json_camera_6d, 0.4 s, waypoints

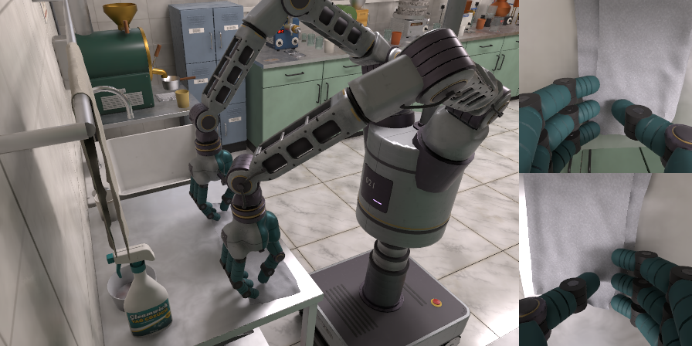R -150 121 1337, 6 84 54, -88 30 -37, 15, tips 0 -23 232, 37 21 235, 0 20 235, -37 21 235. L -12 297 1047, 6 84 54, 90 -27 33, 15, tips 0 23 232, 37 -20 234, 0 -20 235, -37 -20 234. Camera 1695, 0 -86 -52
{"right": {"position": [-0.150, 0.121, 1.337], "rotation": [0.474, 0.452, -0.756, -0.878, 0.303, -0.370], "gripper": 0.015, "thumb": [0.000, -0.023, 0.232], "index": [0.037, 0.021, 0.235], "middle": [0.000, 0.020, 0.235], "ring": [-0.037, 0.021, 0.235]}, "left": {"position": [-0.012, 0.297, 1.047], "rotation": [-0.423, -0.464, 0.778, 0.904, -0.274, 0.328], "gripper": 0.015, "thumb": [0.000, 0.023, 0.232], "index": [0.037, -0.020, 0.234], "middle": [0.000, -0.020, 0.235], "ring": [-0.037, -0.020, 0.234]}}

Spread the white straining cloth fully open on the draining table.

{"right": {"position": [-0.150, 0.134, 1.345], "rotation": [0.473, 0.453, -0.756, -0.879, 0.303, -0.368], "gripper": 0.015, "thumb": [0.000, -0.023, 0.232], "index": [0.037, 0.020, 0.235], "middle": [0.000, 0.020, 0.235], "ring": [-0.037, 0.020, 0.235]}, "left": {"position": [-0.011, 0.310, 1.054], "rotation": [-0.423, -0.463, 0.779, 0.904, -0.275, 0.327], "gripper": 0.015, "thumb": [0.000, 0.023, 0.232], "index": [0.037, -0.021, 0.234], "middle": [0.000, -0.020, 0.234], "ring": [-0.037, -0.021, 0.234]}}
